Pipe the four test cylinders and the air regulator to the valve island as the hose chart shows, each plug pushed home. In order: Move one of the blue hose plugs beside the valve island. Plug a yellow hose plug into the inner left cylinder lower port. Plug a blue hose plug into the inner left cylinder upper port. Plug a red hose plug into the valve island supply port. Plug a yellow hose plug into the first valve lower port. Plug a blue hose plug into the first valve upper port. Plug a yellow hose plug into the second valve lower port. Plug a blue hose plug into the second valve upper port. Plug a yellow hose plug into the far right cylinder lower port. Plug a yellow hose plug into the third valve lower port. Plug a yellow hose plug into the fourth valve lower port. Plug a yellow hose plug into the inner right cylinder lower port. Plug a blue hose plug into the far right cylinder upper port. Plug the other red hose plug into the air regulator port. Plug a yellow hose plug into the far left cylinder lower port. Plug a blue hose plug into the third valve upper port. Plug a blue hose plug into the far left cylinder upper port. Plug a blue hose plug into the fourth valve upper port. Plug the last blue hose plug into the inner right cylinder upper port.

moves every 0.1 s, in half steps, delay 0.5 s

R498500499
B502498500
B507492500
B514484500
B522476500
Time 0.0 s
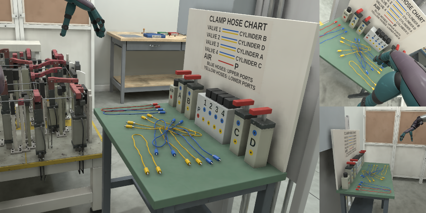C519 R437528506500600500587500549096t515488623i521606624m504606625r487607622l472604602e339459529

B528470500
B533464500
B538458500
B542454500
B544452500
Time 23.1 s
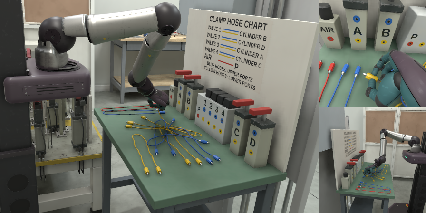C519 R508618591501586551600500497001t518535606i518557608m507545562r490542556l478541551e504513507

R536496483531564546500t504524483i506476481r500501499l500501500
R537496485540556551500t503520487i505479485
R539496488548552551500t502516490i504483488m500501499l500501499e503538399
R540498492553546548500t501513493i503486491e498554387
R540500497558544545500e493560392
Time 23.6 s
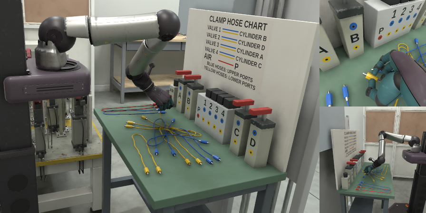C519 R515617588520586547585508448001t518535606i518557608m507545562r490543556l478541551e505518512

R542506505557538541500e488568407
R546508515551532533500t502516490i503484488m500499501l500499501e488568432
R541514526541524524500t502512493i503487491e491560464
R531518531529516514500t502515492i503485490e495550488
R521516531t502514492e498538506
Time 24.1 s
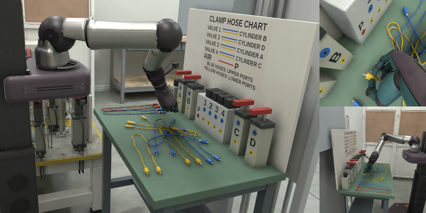C519 R522617587514575565550551430001t518535606i518557608m507546561r490544555l478543550e506525496

R513512522t502512494i503487492e501524513
Re501510511
R500502506502500501500
hold
hold
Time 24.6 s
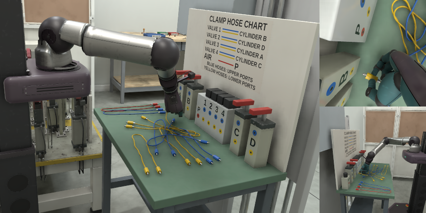C519 R531619592516554583524579444001t518534606i518557608m507545562r490544555l478542551e504539484

hold
hold
R502498499499492504500
R505498497496484507500
R507498496495476511500
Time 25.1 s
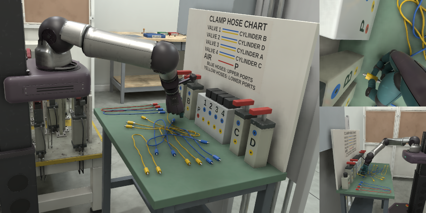C519 R532620594516553583524580445001t518534606i518557608m507545562r490544555l478542551e504540485

R507500496495476511500
R507500498495482509500
R508498500
R510498503
R513498506500498500500
R513498506
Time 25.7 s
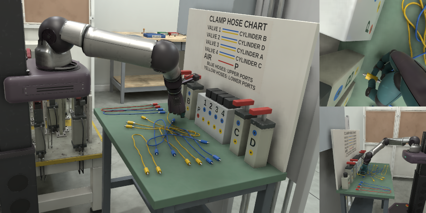C519 R532620594506555583525580445001t518534606i518557608m507545562r490544555l478542551e504539485

R513498506
R513498506
R509498505
R508496502
R506496502t501515492i503485489l501500500
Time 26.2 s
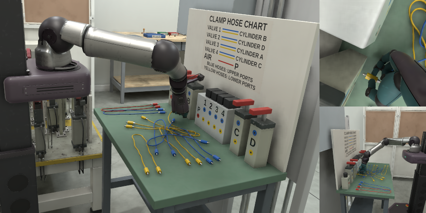C519 R535620594499557582526580446001t518534606i518557608m507545562r490544555l478542551e504539486

Rt502518490i504482487
Rt503520488i505480485
Rt503522486i505478482
Rt504525484i506476480
Rt504526482i506475478
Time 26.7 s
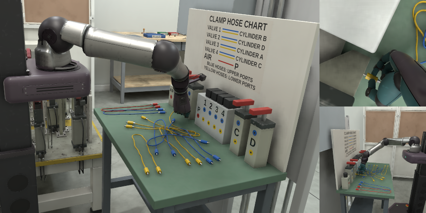C519 R536620595499557582526580446001t518534606i518557608m507545562r490544555l478542551e504540487

hold
hold
R504496501496504507500
R505494504494508515500
R507492504494508515500
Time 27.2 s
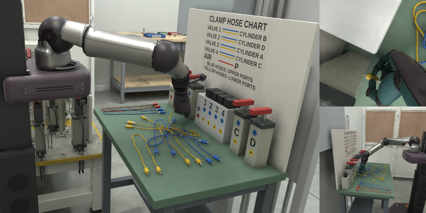C519 R537620595499557582526580446001t517535606i518557608m507545562r490544555l478542551e504540487

R511492505
R515494506
R519494507
R523494508
R525492509
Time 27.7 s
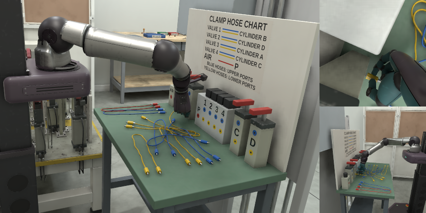C519 R537620595498558581521580443001t517535606i519557609m507545562r490544555l478542551e504540489

R528492510
R525492509
hold
hold
hold
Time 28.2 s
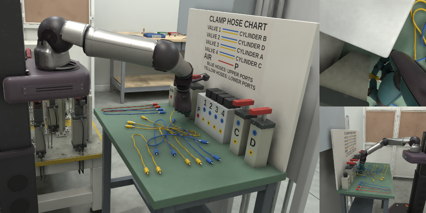C519 R538620596497559580518580442000t515536605i518558609m507545562r490544555l478542551e505540491

hold
R510492503t507521487i505476482
R502492499t503509495i502489494
R501492498t500499500i500501500
Rt500497500i500503500
R498492493t500495501i500504500
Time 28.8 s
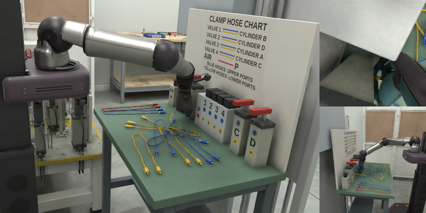C519 R539620596497559580517580442000t513537605i518559609m507545562r490544555l478542551e505540492

R490490485t501491502i499507499m500499504r500498504l500499503
R480480467t503494501m500499506r500499503
R470472452497498497500t504497500i500503499m500500507r500498506l501498506
R455468446488494490500i500499499m500500506l500499504e494460455
R444468447478490483500t502500500m500500506r500500504l500500503
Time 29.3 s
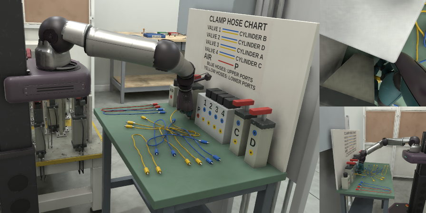C519 R540619596498559581518580442003t513535605i518561609m507545562r490544555l478542551e505539491

R446474454465482469500i500499500r500500503l500500502
R455482460452476457500
R470488467445468445500r500500502
R483490470444464434500r500499502l501500501e502424590
R491492473447458429500e499440587
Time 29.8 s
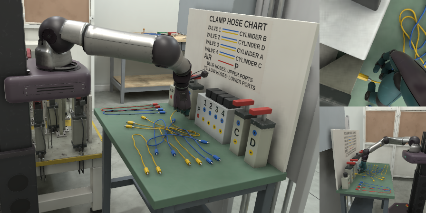C519 R534615589498562579521577440011t516529606i517566608m507544571r490541562l478540557e504535485

R495492472456450427500e496456576
R500492471468438435500l500500501e494462538
R503494468480428447500e492464492
R503498459491426466500
R501504451497432482500
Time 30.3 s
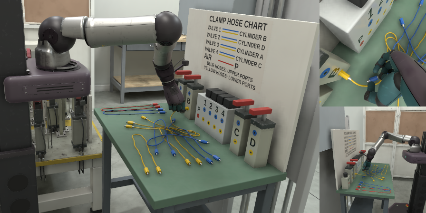C519 R528613580510583554555541427011t517529606i518566608m507544574r490541565l479539559e505519493

R499520450500448494500
R499534458501464498500
R499538475500480500500
R499530489
R499518496
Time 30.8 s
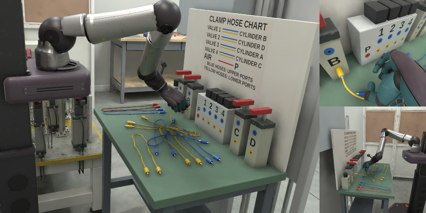C519 R529613573520586547592500461011t517529606i518566608m507544574r490540566l479539560e503509494

hold
hold
hold
hold
R505500505
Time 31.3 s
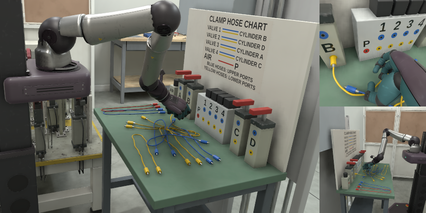C519 R529619568512586550597500476011t517529606i518566608m507544574r490540566l479539560e502511487

R510502515
R518504526498500501500
R524506534496500501500e507508535
R529510539
R527514539496500501500
R519526528496500501500
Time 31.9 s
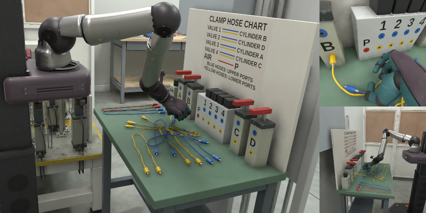C519 R529619568513586550597500476011t517529606i518566608m507544574r490540566l479539560e503512488

R510536517496500501500
R490536512496502501500
R474530511496502501500
R460518516
R454510516
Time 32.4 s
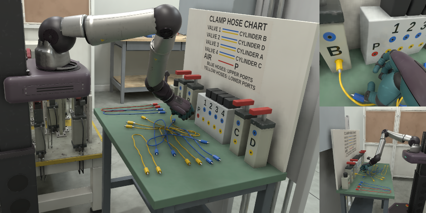C519 R535622575512587547597500476011t517529606i518566608m507544574r490540566l479539560e504514495

R456512517498500499500
R463518513
R477520508
R487518503e502520507
R494512500e502514501
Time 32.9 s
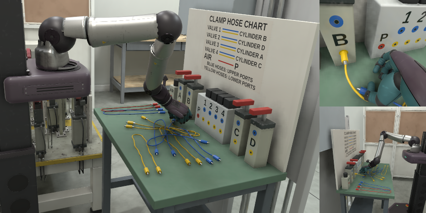C519 R530628578512588545597500475011t517529606i518566608m507544574r490540566l479539560e505519501

Re502512494
hold
Rt500499501
hold
hold
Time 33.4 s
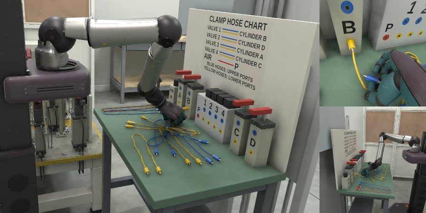C519 R526631580512589544597500475011t517529606i518566608m507544574r490540566l479539560e506522504

Rt500504500i501495500
Rt499505500
Ri500495500
R498500499500500500500i500495500
Rt500501500i500495500
